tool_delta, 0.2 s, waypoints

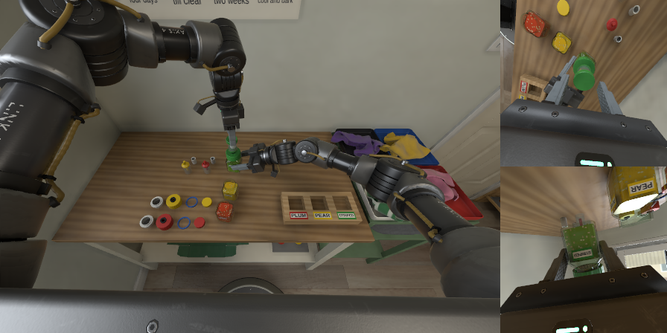R -53 563 471, -88 44 19, -21 1 -98, 58. L -64 428 472, 0 100 0, -21 0 98, 54. Base. Camera 680, 0 79 62, 100 0 0

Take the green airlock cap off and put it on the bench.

R499500500500500500487 L501501514 B500500500
